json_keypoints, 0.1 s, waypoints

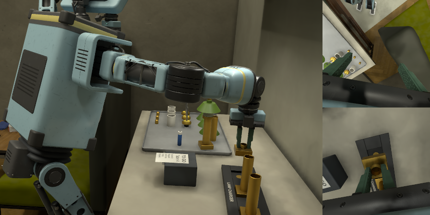R 381 -579 957, 0 0 -100, 70 -72 0, 24. L 353 249 1213, 0 0 -100, 0 100 0, 110. Base. Camera -516 -1195 1382, 62 73 -28, 77 -64 4
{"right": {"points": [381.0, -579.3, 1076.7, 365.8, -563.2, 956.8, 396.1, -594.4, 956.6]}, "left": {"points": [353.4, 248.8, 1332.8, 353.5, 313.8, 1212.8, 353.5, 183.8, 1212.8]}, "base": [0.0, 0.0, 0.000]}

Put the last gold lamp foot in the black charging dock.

{"right": {"points": [381.0, -579.0, 1019.7, 374.1, -571.5, 899.7, 388.1, -586.0, 899.7]}, "left": {"points": [353.5, 249.0, 1332.5, 353.5, 314.0, 1212.5, 353.6, 184.0, 1212.5]}}
